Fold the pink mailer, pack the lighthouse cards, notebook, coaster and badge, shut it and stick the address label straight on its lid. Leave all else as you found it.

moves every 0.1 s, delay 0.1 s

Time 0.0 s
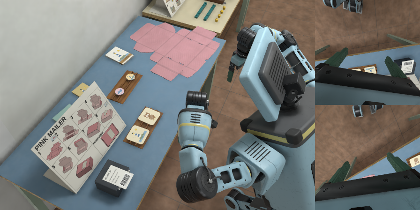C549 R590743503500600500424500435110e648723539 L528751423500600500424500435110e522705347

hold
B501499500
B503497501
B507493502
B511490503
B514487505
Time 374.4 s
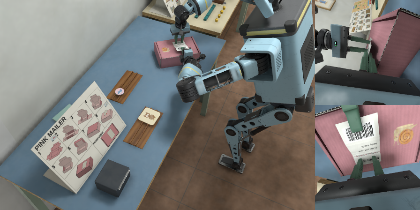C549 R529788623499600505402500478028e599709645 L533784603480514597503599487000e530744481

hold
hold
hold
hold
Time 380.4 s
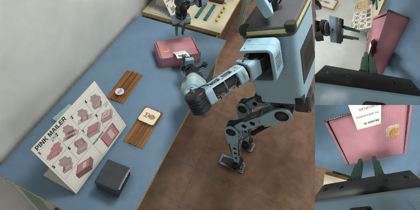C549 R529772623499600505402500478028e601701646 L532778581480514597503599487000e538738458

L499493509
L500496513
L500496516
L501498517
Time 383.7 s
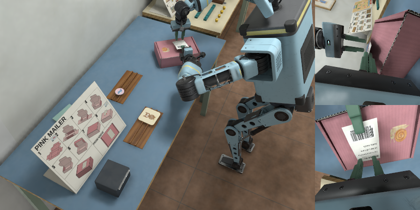C549 R529782623499600505402500478028e600705646 L533782605480514597503599487000e529743482

R500508500 L500505499
R500507501
R500507501
R500506500
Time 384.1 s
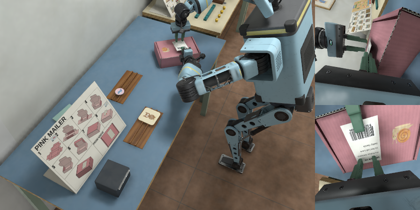C549 R529785623499600505402500478028e599707646 L533784604480514597503599487000e530745482

R500504499
R500502499
hold
hold
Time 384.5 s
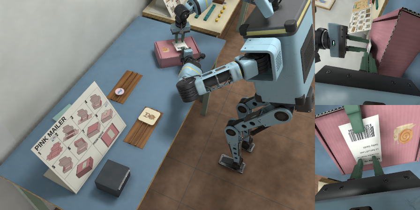C549 R529786623499600505402500478028e599708646 L533784604480514597503599487000e530745482

hold
R500501500
R500502500
R500504501
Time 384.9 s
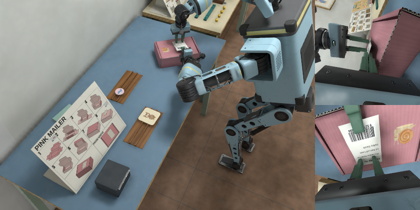C549 R529787623499600505402500478028e599709646 L533784604480514597503599487000e530745482

R500504501
R500505500
hold
R500504500
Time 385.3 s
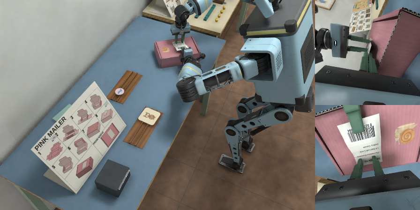C549 R529788623499600505402500478028e599709646 L533784604480514597503599487000e530745482

hold
R500505500
hold
R500504500
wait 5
L500500500500500500514
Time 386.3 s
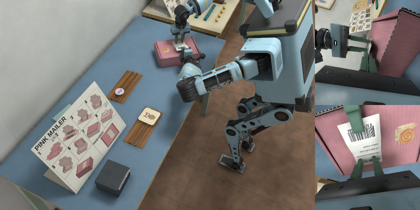C549 R529788623499600505402500478028e599709646 L533784604480514597503599487000e530745482

L500500500500500500508
hold
R500505500
hold
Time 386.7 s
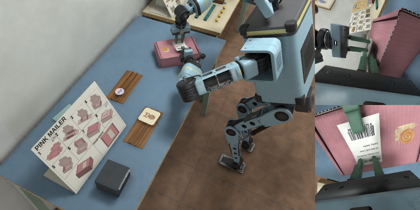C549 R529788623499600505402500478028e599709646 L533784604480514597503599487006e530745482

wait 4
R500504500
L498501501
hold
R500505500
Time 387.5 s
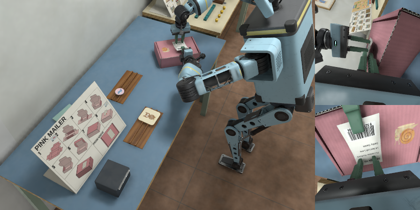C549 R529788623499600505402500478028e599709646 L533784604480514597503599487006e530745482

hold
R500504500
hold
R500505500 L500500498
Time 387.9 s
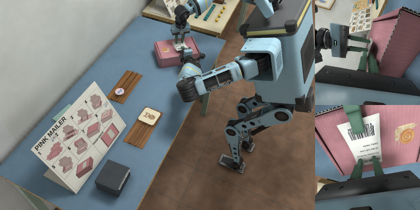C549 R529788623499600505402500478028e599709646 L533784604480514597503599487006e530745482

L501499497
L501499496
L500499496
L500499495
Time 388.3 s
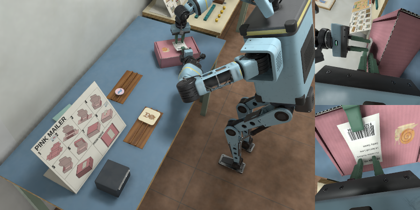C549 R529788623499600505402500478028e599709646 L533783603480514597503599487006e530745481

L501499495
L501500496
L501500496
L501499496
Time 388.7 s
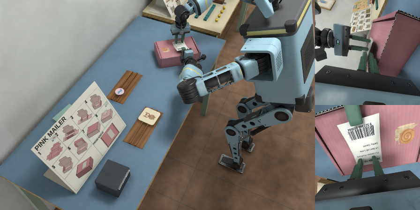C549 R529788623499600505402500478028e599709646 L534783601480514597503599487006e530744479

L501499496
L500499495
L500500495
L500500495
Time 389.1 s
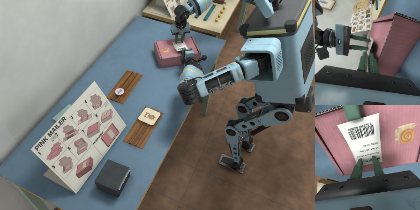C549 R529788623499600505402500478028e599709646 L534782599480514597503599487006e531744477

L501499495
L501499495
L500500495
L500500497
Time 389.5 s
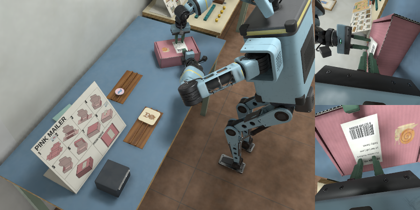C549 R529788623499600505402500478028e599709646 L535782597480514597503599487006e532743474

L500500499
hold
hold
L501499493499500500500
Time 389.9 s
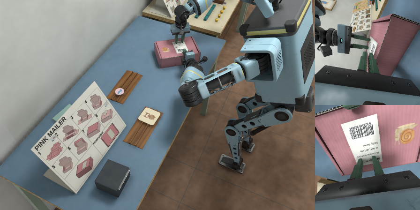C549 R529788623499600505402500478028e599709646 L535782596480514597503599487006e532743474

L502499486498500499500
L503499485497500499500
L503501489496500499500
L501505493495500499500
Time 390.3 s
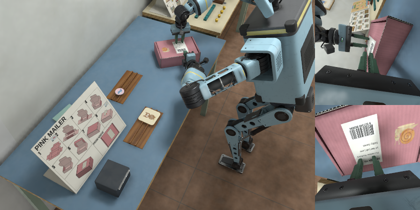C549 R529788623499600505402500478028e599709646 L536781591480517596504598483006e533741469

R500504500 L502510495495500499500
L502514495495499499500
R500505500 L501517496494499499500
L501518497494500499500e496497506
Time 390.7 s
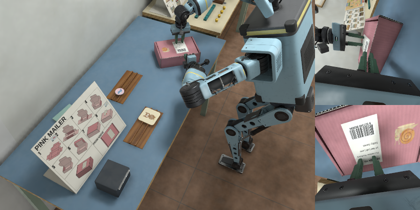C549 R529788623499600505402500478028e599709646 L537786588479525595506597476006e533739468

L501519498495500498500
L500516498495500498500
L499512499494500499500
R500504500 L498507505
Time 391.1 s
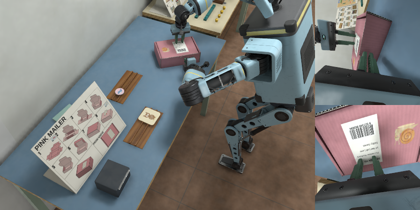C549 R529788623499600505402500478028e599710646 L537793587480533592507594468006e532738471

L498502510498499500500
L498501509
R500505500 L498500505
L498500502
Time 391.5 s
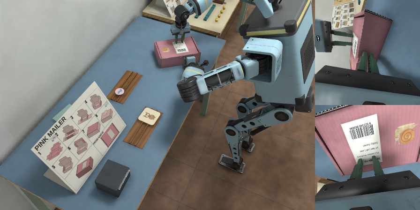C549 R529788623499600505402500478028e599709646 L537794590479536591508593465006e530737475

hold
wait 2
R500504499
R501503498
R501503497
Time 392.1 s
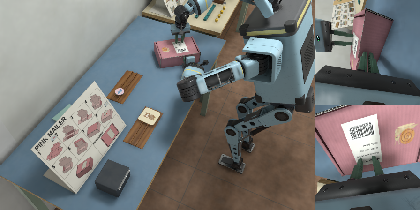C549 R529788623499600505402500478028e599710646 L536794591479536591508593465006e529737476

R501503496
R501502495
R501502494
R501503495
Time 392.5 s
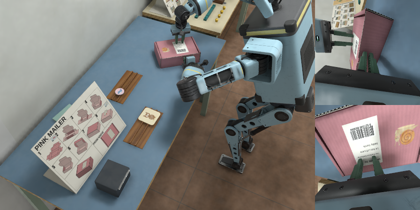C549 R530788622499600505402500478028e599709645 L536794591479536591508593465006e529737476

R501503496
R501503496
R501502495
hold
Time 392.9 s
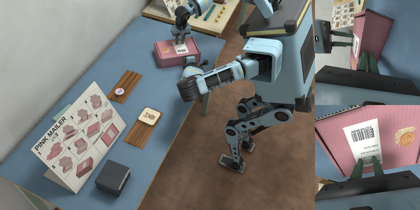C549 R530788621499600505402500479028e599709645 L536794591479536591508593465006e530737475

hold
hold
R501502498
R501503497
R501503495
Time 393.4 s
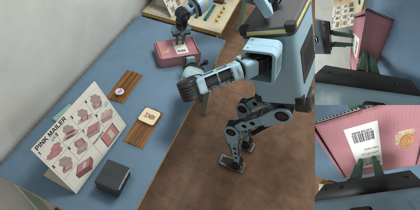C549 R530788620499600505402500479028e599709645 L536794591479536591508593465006e530737475

R501503494
R501503493
R501503494
R502503494
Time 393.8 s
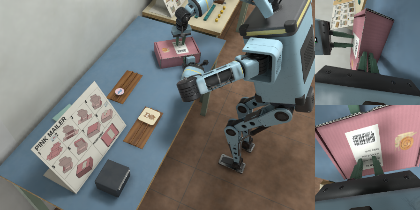C549 R530788618499600506402500479028e598709644 L536794590479536591508593465006e530737475

R502503494
R502503494
R501503494
R501503493
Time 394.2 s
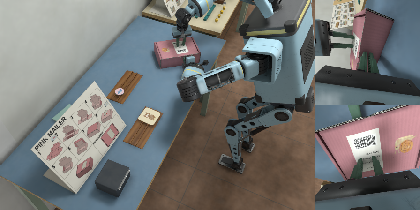C549 R531788616499600506402500479028e598708644 L536794590479536591508593465006e530737475

R501503494
R501503494
R502503494
R502503494
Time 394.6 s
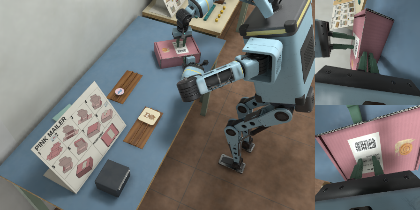C549 R531788614499600506402500479028e598708643 L536794590479536591508593465006e530737475

R501502494
R501503494
R501503495
R502502495
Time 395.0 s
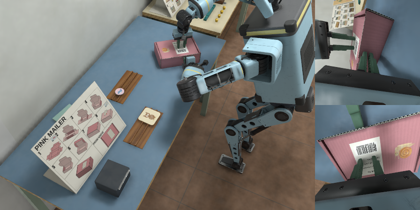C549 R532788612499600506402500478028e597708642 L536794590479536591508593465006e530737475

R501502494
R501503494
R501503494
R502504495
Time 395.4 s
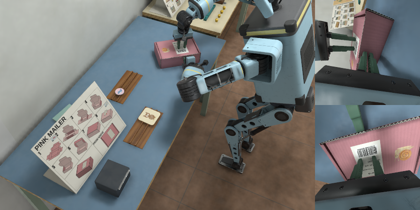C549 R532788610499600505402500478028e597708641 L536794590479536591508593465006e530737475

R502503495
R502503494
R501503494
R501503494
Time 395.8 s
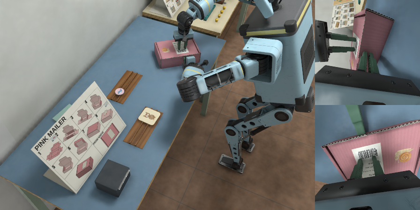C549 R533788608499600506402500479028e597708641 L536794590479536591508593465006e530737475

R501503494
R502503494
R502503494
R501503494
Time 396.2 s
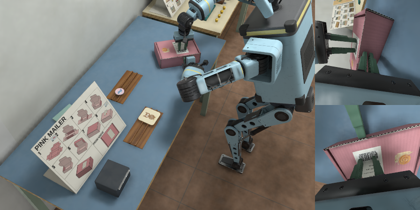C549 R533788606499600506402500478028e597708640 L536794590479536591508593465006e530737475

R501503494
R501503493
R501503494
R501502494
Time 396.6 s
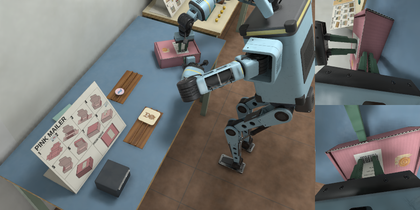C549 R534788604499600506402500479028e596707639 L536794590479535591508593465006e530737475

R502503494
R502503494
R501503494
R501503495
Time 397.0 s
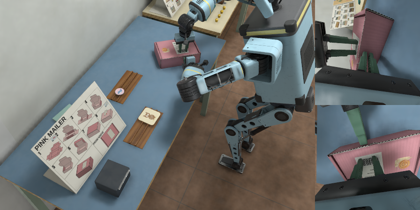C549 R534788602499600506402500479028e596707638 L536794590479536591508593465006e530737475

hold
hold
R500502499
hold
hold
